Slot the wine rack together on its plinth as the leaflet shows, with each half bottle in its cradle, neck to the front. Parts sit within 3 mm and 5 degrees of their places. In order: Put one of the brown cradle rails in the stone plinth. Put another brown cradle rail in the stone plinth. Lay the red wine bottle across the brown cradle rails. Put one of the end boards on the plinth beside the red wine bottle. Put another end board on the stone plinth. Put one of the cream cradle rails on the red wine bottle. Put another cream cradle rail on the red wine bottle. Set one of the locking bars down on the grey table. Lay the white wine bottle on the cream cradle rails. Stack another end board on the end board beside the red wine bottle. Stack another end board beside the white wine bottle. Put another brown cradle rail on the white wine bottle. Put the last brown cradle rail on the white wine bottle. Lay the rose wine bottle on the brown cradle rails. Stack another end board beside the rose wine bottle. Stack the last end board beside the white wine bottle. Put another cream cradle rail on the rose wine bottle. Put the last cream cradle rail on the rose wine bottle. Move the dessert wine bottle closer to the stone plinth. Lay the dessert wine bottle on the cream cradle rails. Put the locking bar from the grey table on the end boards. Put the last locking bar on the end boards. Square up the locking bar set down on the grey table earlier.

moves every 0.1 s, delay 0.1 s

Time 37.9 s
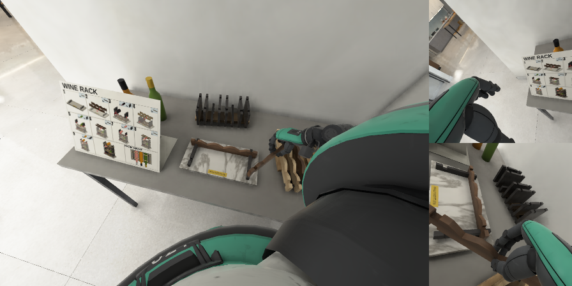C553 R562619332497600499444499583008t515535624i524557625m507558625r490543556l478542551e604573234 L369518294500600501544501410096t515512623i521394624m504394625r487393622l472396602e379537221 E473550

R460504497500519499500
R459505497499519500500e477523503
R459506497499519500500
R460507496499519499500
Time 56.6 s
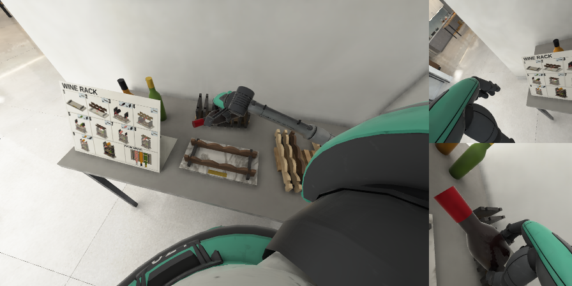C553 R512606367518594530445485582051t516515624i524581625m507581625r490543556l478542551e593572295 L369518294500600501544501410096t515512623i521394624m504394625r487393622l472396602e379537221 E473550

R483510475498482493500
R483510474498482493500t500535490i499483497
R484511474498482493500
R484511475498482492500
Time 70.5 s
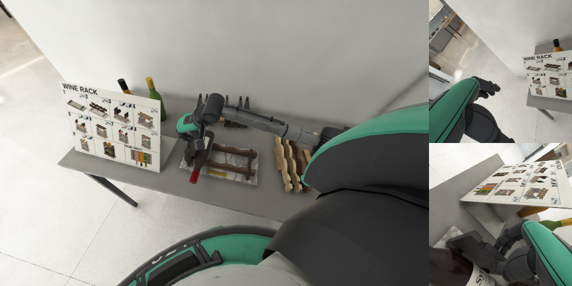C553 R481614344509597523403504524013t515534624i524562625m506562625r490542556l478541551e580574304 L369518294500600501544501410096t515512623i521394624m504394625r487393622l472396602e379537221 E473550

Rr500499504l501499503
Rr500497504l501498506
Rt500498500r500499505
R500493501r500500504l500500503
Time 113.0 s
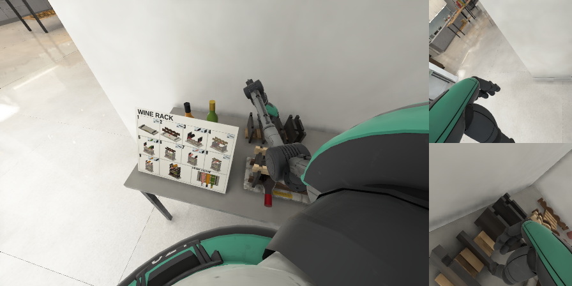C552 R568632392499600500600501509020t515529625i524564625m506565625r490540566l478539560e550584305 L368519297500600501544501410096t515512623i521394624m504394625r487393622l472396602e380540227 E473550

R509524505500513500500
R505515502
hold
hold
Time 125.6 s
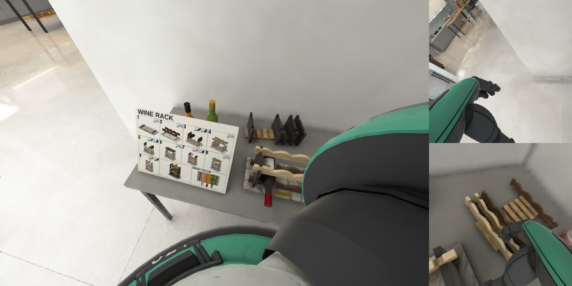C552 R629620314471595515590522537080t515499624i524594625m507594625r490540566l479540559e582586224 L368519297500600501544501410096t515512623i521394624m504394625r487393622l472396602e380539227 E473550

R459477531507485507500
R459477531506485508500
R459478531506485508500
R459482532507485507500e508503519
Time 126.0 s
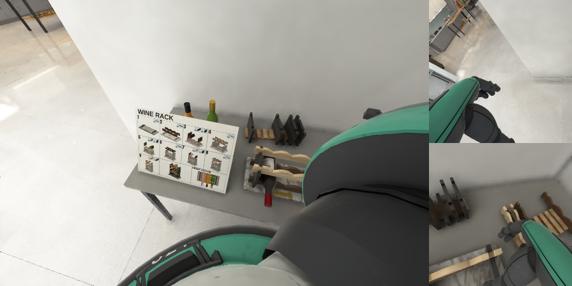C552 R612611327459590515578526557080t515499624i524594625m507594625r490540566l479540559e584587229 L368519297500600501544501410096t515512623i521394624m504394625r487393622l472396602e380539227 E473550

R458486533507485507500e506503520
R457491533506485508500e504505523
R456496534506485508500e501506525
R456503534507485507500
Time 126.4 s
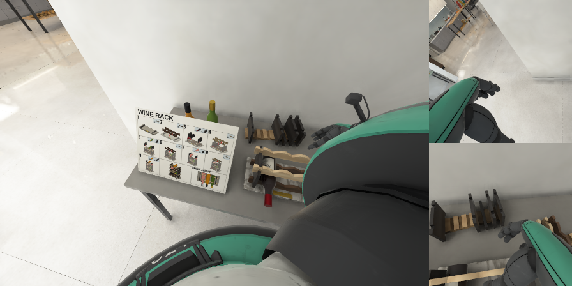C552 R594606341446583513560528575080t515499624i524594625m507594625r490540566l479540559e587589238 L368519297500600501544501410096t515512623i521394624m504394625r487393622l472396602e380539227 E473550

R455507534507485507500
R456511533506486507500
R456513533506486507500
R457514533507486507500
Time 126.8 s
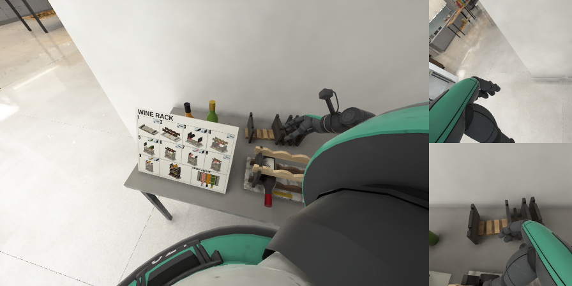C552 R575609355436577507540525588080t515499624i524594625m507594625r490540566l479540559e586592249 L368519297500600501544501410096t515512623i521394624m504394625r487393622l472396602e380540227 E473550

R457515533507486507500
R456515533507486507500
R456515533507486507500
R456515533507486507500
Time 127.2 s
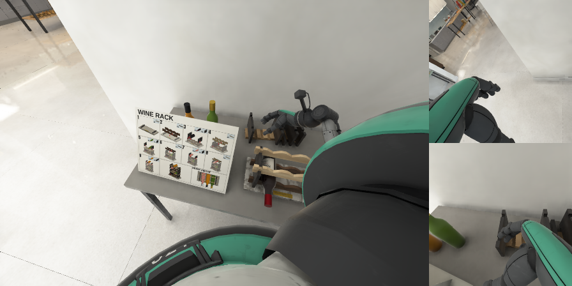C552 R556615369428570499518520596080t515499624i524594625m507594625r490540566l479540559e582594261 L368519297500600501544501410096t515512623i521394624m504394625r487393622l472396602e380540227 E473550

R456515533506486507500
R456515533506486507500
R456514534507486507500
R456514534507487506500
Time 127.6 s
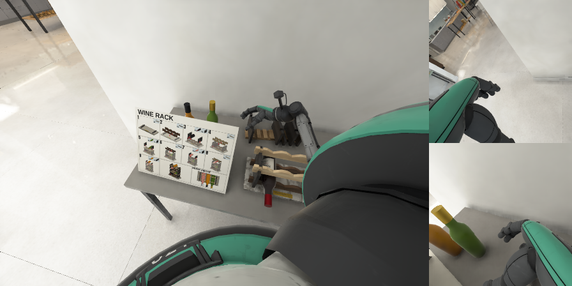C552 R538621383423562488495512599080t515499624i524594625m507594625r490540566l479540559e575594278 L368519297500600501544501410096t515512623i521394624m504394625r487393622l472396602e380540227 E473550

R456514533507487506500
R461513529506488506500
R469510523505491505500
R480506514503495503500
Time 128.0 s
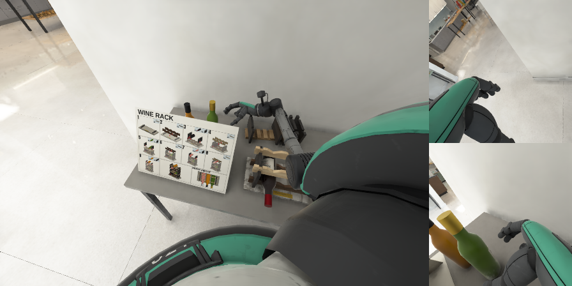C552 R521626395420557479476502597080t515499624i524594625m507594625r490540566l479540559e564587298 L368519297500600501544501410096t515512623i521394624m504394625r487393622l472396602e380540227 E473550

R491503505
hold
R500500499500500499500
hold
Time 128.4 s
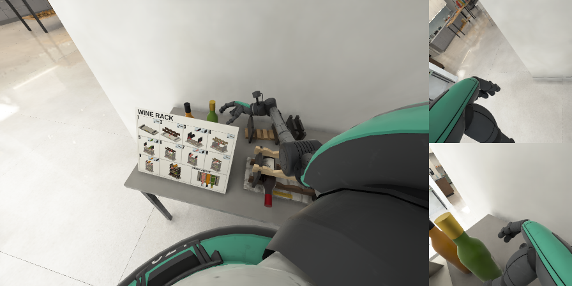C552 R518627398420556477473500596080t515499624i524594625m507594625r490540566l479540559e560583305 L368519297500600501544501410096t515512623i521394624m504394625r487393622l472396602e380540227 E473550

hold
R491506499
R482511498501500501500
R479513496
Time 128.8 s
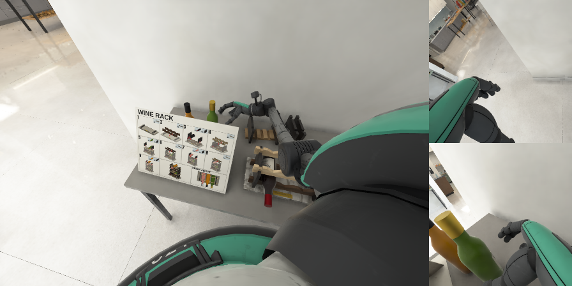C552 R515629397421556477473501596080t515499624i524594625m507594625r490540566l479540559e559583305 L368519297500600501544501410096t515512623i521394624m504394625r487393622l472396602e380540227 E473550

R482512496
R483512495
R484511495
R484511495
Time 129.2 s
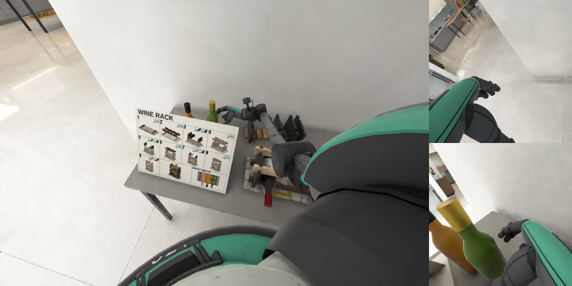C552 R507634396420556478473499596080t515499624i524594625m507594625r490540566l479540559e555584305 L368519297500600501544501410096t515512623i521394624m504394625r487393622l472396602e380540227 E473550

R486510496
R491506497
hold
R500500500
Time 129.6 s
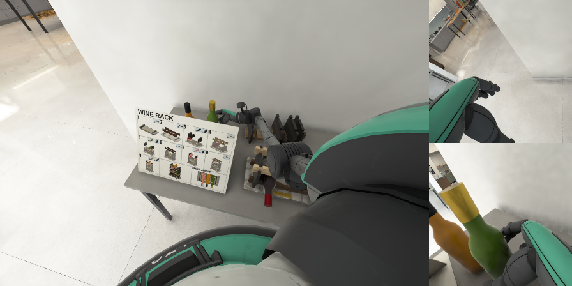C552 R503637394420556478473500596080t515499624i524594625m507594625r490540566l479540559e552584304 L368519297500600501544501410096t515512623i521394624m504394625r487393622l472396602e380540227 E473550

hold
Rt500506500i500495500m500495500
hold
Rt500506500i500495500m500495500
Rt500505500i500495500m500495500
Rt500505500i500495500m500495500
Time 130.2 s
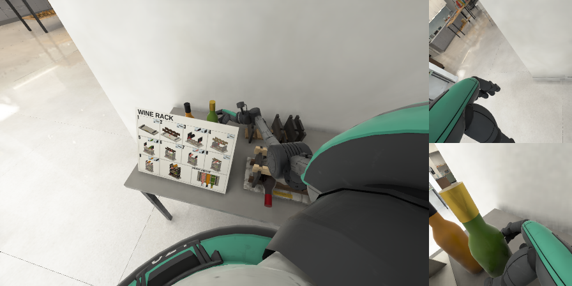C552 R502637395420556478473499596069t515505624i524589625m507589625r490540566l479540559e552584304 L368519297500600501544501410096t515512623i521394624m504394625r487393622l472396602e380540227 E473550

Rt500505500i500495500m500495500
Rt500505500i500495500m500495500
Rt500505500i500495500m500495500
Rt500499500i500495500m500495500
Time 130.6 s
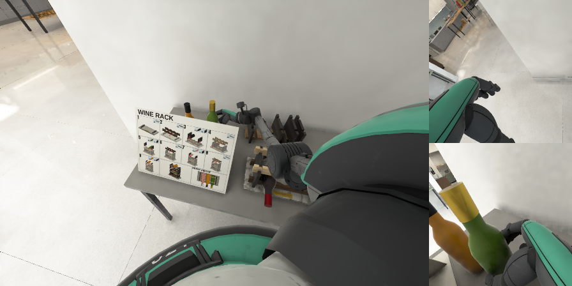C552 R503637395420556478473500596058t515510624i524582625m507582625r490540566l479540559e552584304 L368519297500600501544501410096t515512623i521394624m504394625r487393622l472396602e380540227 E473550

Rt500499500i500495500m500499500
Rt500513499i499495500m500495499r500500499
Rt501527496i499490499m499489498r500500497l500500498
R500498499t503537492i499484498m499484496l501500497
R500497500i499484497r500500497
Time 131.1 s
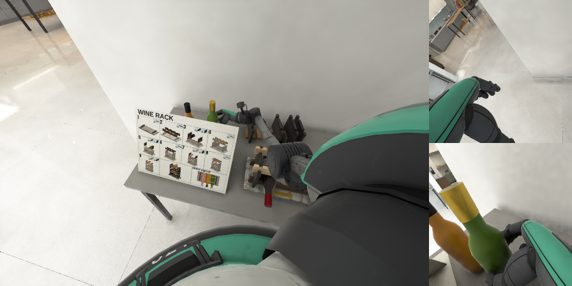C552 R503637395420556478473500596052t515512624i524579626m506579625r490540564l478540558e552584304 L368519297500600501544501410096t515512623i521394624m504394625r487393622l472396602e380540227 E473550

R500496501t503536491i498481496m500482495r500500497l501501498
R500494501r500500497l500500498
R501492500r500500497l500500498
R501489500
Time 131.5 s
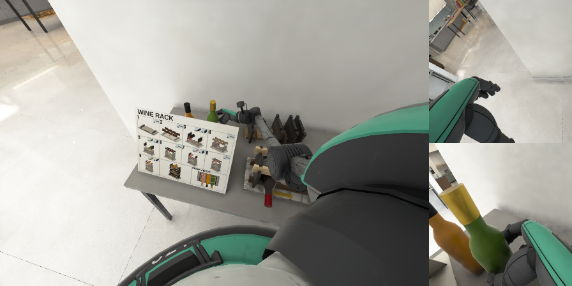C552 R502637394420556478473500596051t513513624i523578625m506579625r490540560l479540555e552585303 L368519297500600501544500410096t515512623i521394624m504394625r487393622l472396602e380540226 E473550

R500485500t506536491i499482497r500501497l500501498
R501481500
R501481499
R501483500500500500500t507536491r500501499l500501498
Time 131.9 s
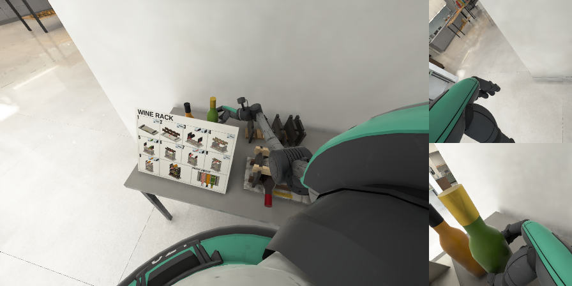C552 R503631394420556478473499596051t513513624i524578625m506579625r490541558l479541553e553586301 L368519297500600501544501410096t515512623i521394624m504394625r487393622l472396602e380540227 E473550

R500488499
hold
Rm499482495r499501499
hold
hold
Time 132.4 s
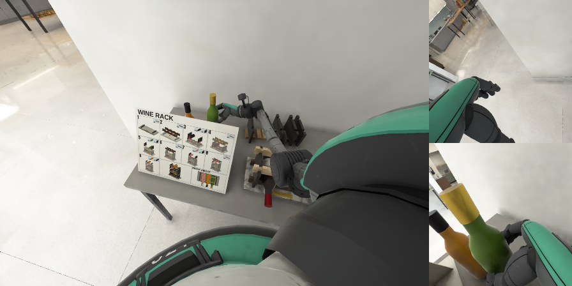C552 R503628394420556478473500596051t514513624i524578626m506579625r490542556l478542551e554587300 L368519297500600501544501410096t515512623i521394624m504394625r487393622l472396602e380540227 E473550

hold
hold
R500497500
hold
R500497499t507537490r500501500
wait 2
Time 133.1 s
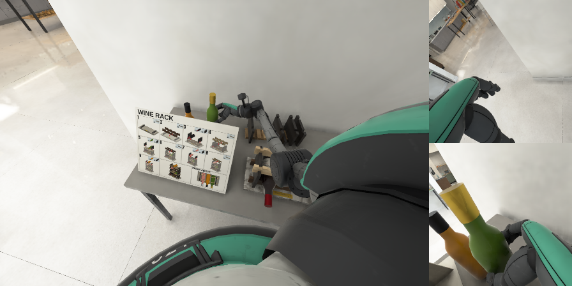C552 R502627394420556478473500596051t515513624i524579626m506579625r490543556l478542551e554587300 L368519297500600501544500410096t515512623i521394624m504394625r487393622l472396602e380540227 E473550

R512488492504497496500
R523478483508494491500
R530471476510492488500
R531469474511491488500
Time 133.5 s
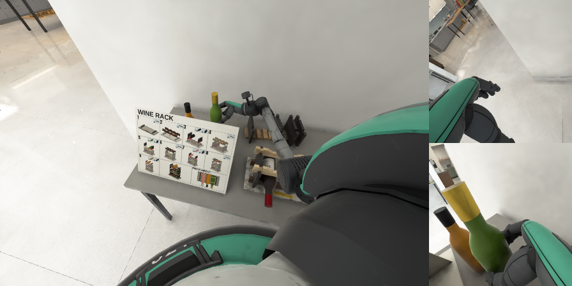C552 R508622390426564478468495595051t516513624i524579626m506579625r490543556l478542551e558589296 L368519297500600501544500410096t515512623i521394624m504394625r487393622l472396602e380540226 E473550

R532468474511490488500
R532468474511489488500t504536491i498481496
R531469473511489488500
R532469473511490488500
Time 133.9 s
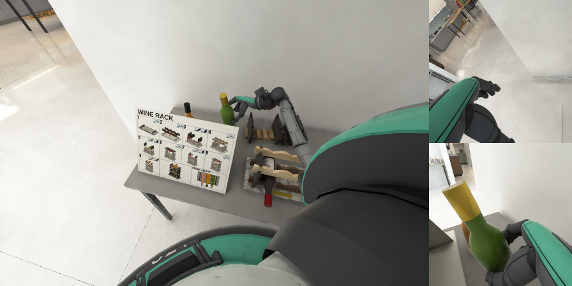C552 R521611379443580481454488588051t516513625i523579626m506579625r490543556l478542551e571591288 L368519297500600501544500410096t515512623i521394624m504394625r487393622l472396602e380540227 E473550

R532469473511490487500
R532469473511490487500
R532471473511490488500
R532473473511490488500t502536490
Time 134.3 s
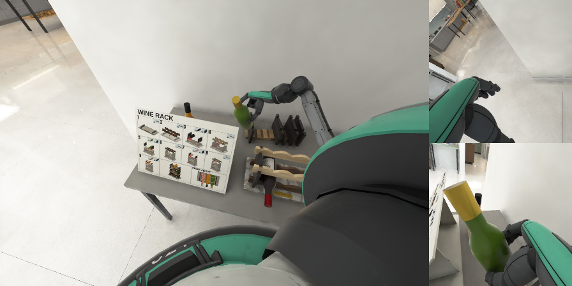C552 R534599368461591488440484578051t517513625i523579626m506578625r490543556l478542551e584589281 L368519297500600501544500410096t515512623i521394624m504394625r487393622l472396602e380540227 E473550

R532478472511490487500
R532483472511490487500
R533489471511490487500
R533494471511490487500
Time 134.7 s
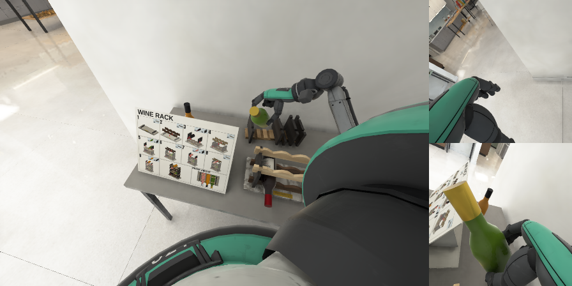C552 R548592357480598500427485567051t516512624i523579626m506578625r490543556l478542551e593586272 L368519297500600501544500410096t515512623i521394624m504394625r487393622l472396602e380540227 E473550

R533501470510490487500
R534506470511490487500t501536490
R535511469511490487500
R535515469511490487500
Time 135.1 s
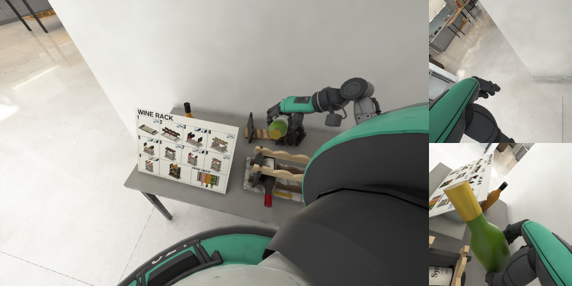C552 R562594345497599514416490554051t516512624i523579625m506578625r490543556l478542551e596585257 L368519297500600501544500410096t515512623i521394624m504394625r487393622l472396602e380540227 E473550

R535517469511490487500
R535518468511490487500
R534518468511490487500
R534518468511491487500t500536491m500483495e480495454
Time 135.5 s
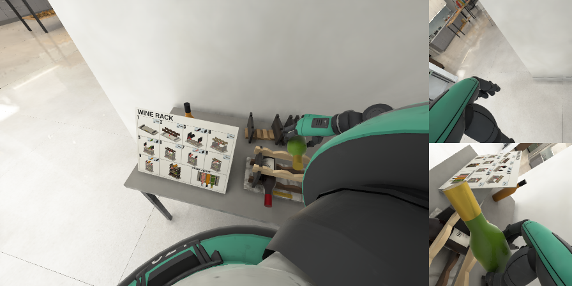C552 R577601333513594531408499540051t516513624i523579626m506578625r490543556l478542551e593585237 L368519297500600501544501410096t515512623i521394624m504394625r487393622l472396602e380540227 E473550

R534518469511491488500
R532518470510491488500
R528515474509492489500
R522511480507494491500
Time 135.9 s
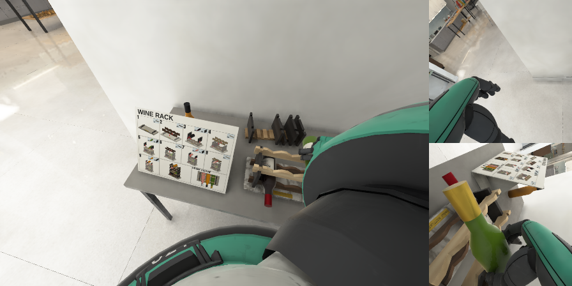C552 R592609321524585547405511529051t516513624i523579626m506579625r490543556l478542551e583582219 L368519297500600501544501410096t515512623i521394624m504394625r487393622l472396602e380539227 E473550

R512505488504496495500
hold
hold
R499498500
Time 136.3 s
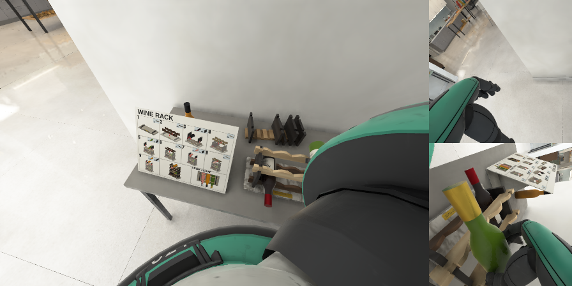C552 R596611317527581552404515525051t516513624i523579626m506579625r490543556l478542551e579580212 L368519297500600501544501410096t515512623i521394624m504394625r487393622l472396602e380539227 E473550

hold
hold
R500502500501499498500
R500506500501498497500
R500508500
